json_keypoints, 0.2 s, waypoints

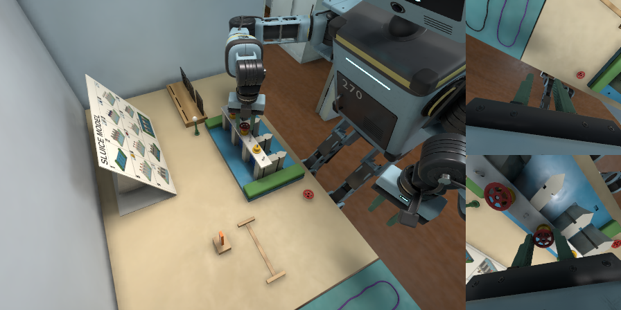R 483 -129 156, 0 -1 -100, -85 53 -1, 36. L 366 327 233, -1 0 -100, 26 -97 0, 36. Base. Camera 789 382 757, -28 -54 -79, -90 44 1
{"right": {"points": [482.1, -128.4, 276.2, 506.2, -143.7, 156.4, 458.8, -114.3, 156.0]}, "left": {"points": [366.8, 327.1, 352.8, 373.2, 299.8, 232.8, 358.9, 353.9, 232.8]}, "base": [0.0, 0.0, 0.000]}

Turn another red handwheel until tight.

{"right": {"points": [481.8, -128.7, 277.1, 496.7, -151.8, 157.2, 469.0, -106.1, 156.9]}, "left": {"points": [365.4, 327.4, 352.7, 373.1, 299.8, 232.9, 358.7, 353.8, 232.5]}, "base": [0.2, -0.1, 0.000]}
